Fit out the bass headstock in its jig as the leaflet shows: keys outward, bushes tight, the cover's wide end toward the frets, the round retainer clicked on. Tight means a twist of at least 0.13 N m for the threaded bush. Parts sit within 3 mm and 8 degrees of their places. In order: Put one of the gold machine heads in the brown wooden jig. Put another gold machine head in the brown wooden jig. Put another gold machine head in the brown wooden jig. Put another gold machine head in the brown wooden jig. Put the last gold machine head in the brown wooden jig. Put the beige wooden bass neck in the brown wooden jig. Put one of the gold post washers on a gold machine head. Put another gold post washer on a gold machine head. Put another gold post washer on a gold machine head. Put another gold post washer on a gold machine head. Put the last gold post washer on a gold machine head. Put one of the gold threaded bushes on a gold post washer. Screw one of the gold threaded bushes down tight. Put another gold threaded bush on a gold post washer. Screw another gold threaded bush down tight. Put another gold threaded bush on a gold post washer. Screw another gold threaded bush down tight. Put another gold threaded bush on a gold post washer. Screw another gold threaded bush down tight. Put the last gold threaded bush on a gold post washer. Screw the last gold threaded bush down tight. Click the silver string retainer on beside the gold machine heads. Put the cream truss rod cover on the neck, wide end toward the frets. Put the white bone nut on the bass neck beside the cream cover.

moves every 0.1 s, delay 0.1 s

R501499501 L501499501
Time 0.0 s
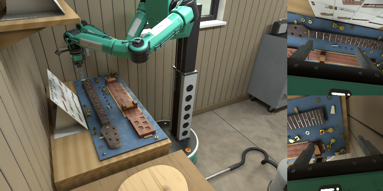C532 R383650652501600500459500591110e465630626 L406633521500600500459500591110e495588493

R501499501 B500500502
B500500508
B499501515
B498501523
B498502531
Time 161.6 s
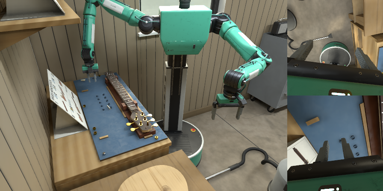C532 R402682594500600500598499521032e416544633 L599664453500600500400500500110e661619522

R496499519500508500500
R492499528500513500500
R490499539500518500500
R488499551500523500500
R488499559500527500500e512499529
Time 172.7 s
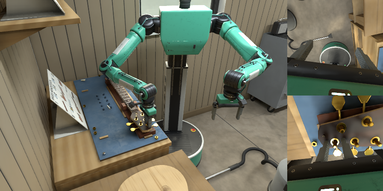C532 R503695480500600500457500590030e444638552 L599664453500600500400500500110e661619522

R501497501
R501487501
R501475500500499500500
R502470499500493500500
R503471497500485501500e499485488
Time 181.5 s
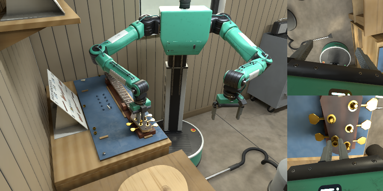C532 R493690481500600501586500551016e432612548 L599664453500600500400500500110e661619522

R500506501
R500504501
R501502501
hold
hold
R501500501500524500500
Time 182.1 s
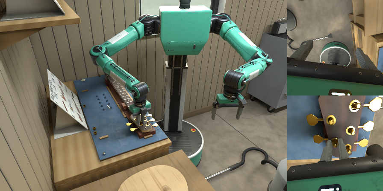C532 R493693481500600500586500551016e432614548 L599664453500600500400500500110e661619522

R501501501500547500500
R502501501500555500500e503506500
R502501501500556500500
R502501501500556499500
R502501501499557499500
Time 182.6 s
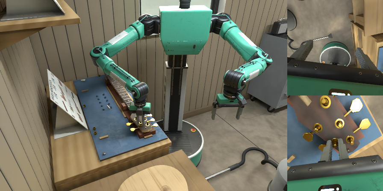C532 R493693481500600501597500477016e433616549 L599664453500600500400500500110e661619522

R502501501500557500500e503507500
R502501501500557500500
R501501501500556500500
R501501500500556499500
R501501500500556499500
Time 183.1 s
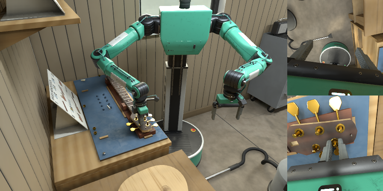C532 R493693481500600500527500404016e433620550 L599664453500600500400500500110e661619522

R501501500500557500500e504508500
R501501500500557500500
R501501500499557499500
R501501500499557499500
R501501500499556500500
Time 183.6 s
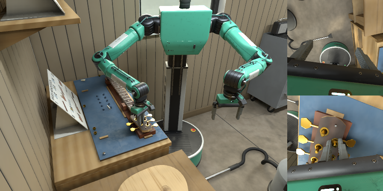C532 R493693481500600500429500429016e434624552 L599664453500600500400500500110e661619522

R500501500500556500500e505509501
R500501501500557499500
R500501501499557499500
R500501501499557500500
R500501501500556500500e505510501
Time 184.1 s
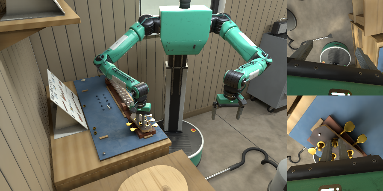C532 R493693481500600500404500528016e436630554 L599664453500600500400500500110e661619522

R500501501500557499500
R500501501499557499500
R500501502499557500500
R500501502500556500500e508512502
R500501502500557500500
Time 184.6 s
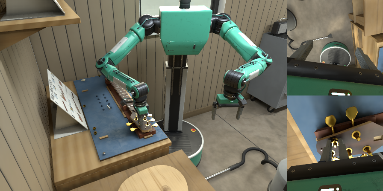C532 R493693481499600500477500597016e438636556 L599664453500600500400500500110e661619522

R501501502500557500500
R501501502500553500500
R501501502500533499500e505508501
R501500502499512500500
R500500502500503500500
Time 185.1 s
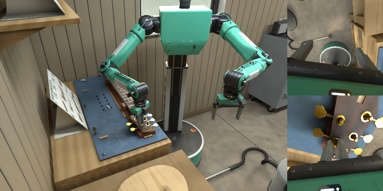C532 R493693481500600501563500578016e441642558 L599664453500600500400500500110e661619522

hold
R500500501500500500500
R501501501500500500514
R501501501500500500510
R500500501
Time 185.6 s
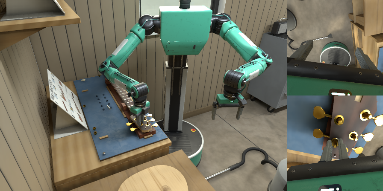C532 R493693481500600500565500576016e441642558 L599664453500600500400500500110e661619522

hold
R501498501500496500500
R501498501500476500500
R500498501500454500500
R500499500500444500500
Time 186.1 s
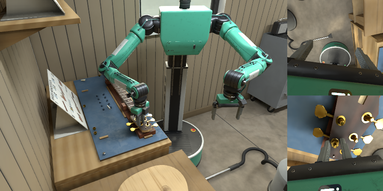C532 R493694481500600501552499585026e441641558 L599664453500600500400500500110e661619522

R500499500499443501500e495485493
R501499501500442500500
R501498501500443500500
R501498500500442500500
R501498500500443500500e497488493
